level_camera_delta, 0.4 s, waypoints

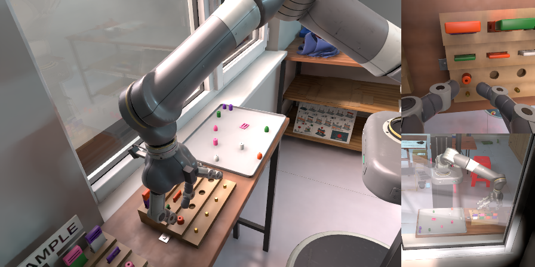R -90 476 407, 3 100 4, 59 -5 81, 23, tips 0 -24 176, 30 125 157, 0 22 178, -30 124 157. Camera 552, -5 56 83, 100 8 0

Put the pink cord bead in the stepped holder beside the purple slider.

R507482516500500500499t500500500i500500500m500499500r500499500
